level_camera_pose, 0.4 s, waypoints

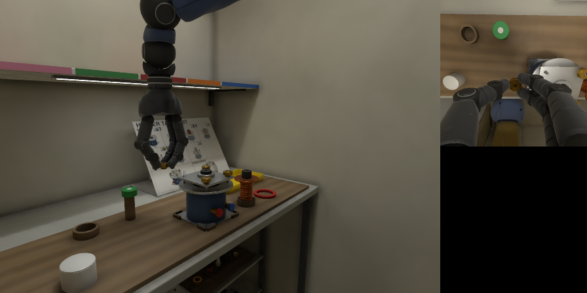R -146 149 646, 0 100 0, 70 0 72, 13, tips 0 -18 176, 15 17 178, -15 17 178. Base. Camera 344, 0 17 99, 100 -1 0
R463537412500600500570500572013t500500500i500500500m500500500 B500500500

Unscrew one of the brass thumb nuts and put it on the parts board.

R453538397500600500600500508000t500518492i500488495m500487495
